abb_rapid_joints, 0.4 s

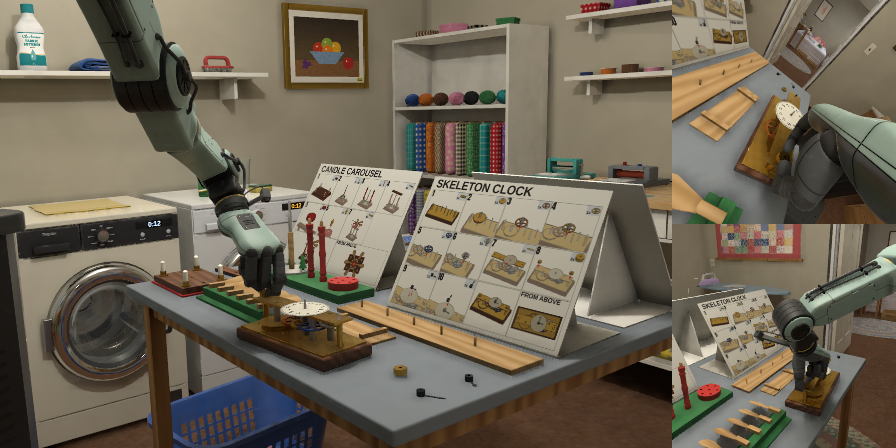R joints -22 38 29 -24 -96 141, 567 97 76, 1 0 -100, -43 -90 0, 6, tips 21 39 127, 24 74 130, 8 54 76, -14 51 67. Torso joints 841. Base. Camera -456 -642 415, 86 49 -16, 49 -87 -3
MoveAbsJ [-22.1,38.2,28.6,-24.3,-95.7,141.0], vmax, fine, tool0;
g_MoveTo 6.0;
Set_thumb [21.4,38.5,127.1];
Set_index [23.8,73.5,130.1];
Set_middle [8.3,53.7,75.8];
Set_ring [-14.2,51.2,67.0];
Set_torso [841.1];
Set_base [0.0,0.0,0.0];

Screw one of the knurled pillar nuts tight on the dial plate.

MoveAbsJ [-22.0,39.8,25.1,-24.0,-94.0,141.5], vmax, fine, tool0;
g_MoveTo 5.5;
Set_thumb [20.9,38.5,127.1];
Set_index [23.8,74.5,130.2];
Set_middle [8.3,53.6,75.8];
Set_ring [-14.3,51.2,67.0];
Set_base [0.2,0.0,0.0];
